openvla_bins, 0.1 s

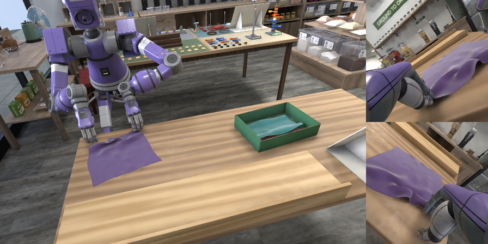R -423 69 1060, 8 82 57, 36 51 -78, 36, tips 15 21 124, 21 72 125, 4 72 125, -12 73 121. L -234 34 1107, 23 95 20, -34 -12 93, 0, tips 14 -40 125, 20 -50 125, 4 -47 126, -13 -47 122. Base. Camera 658, -7 -82 -57

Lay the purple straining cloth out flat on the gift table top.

130 131 124 128 128 128 97 128 128 128 128 128 128 128 128 128 128 128 128 128 128 128 128 128 128 0 128 128 128 128 128 128 128 128 128 128 128 128 128 128 128
